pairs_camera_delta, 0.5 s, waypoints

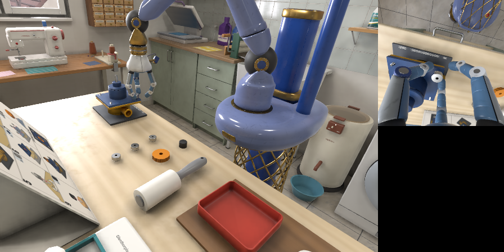R -189 -126 879, -7 88 48, 41 46 -78, 39, tips 0 -25 146, 23 13 146, -25 17 147. Base. Camera 410, 6 -88 -48

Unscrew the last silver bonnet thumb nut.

position x=+3 y=+8 z=-16 rotation rx=+0.0 ry=+0.0 rz=-0.2 grip=-4 thumb thumb_x=+0 thumb_y=+0 thumb_z=+0 index index_x=-1 index_y=+0 index_z=+0 middle middle_x=+4 middle_y=-4 middle_z=-2 | base forward=+0 left=+0 turn_left=+0.0
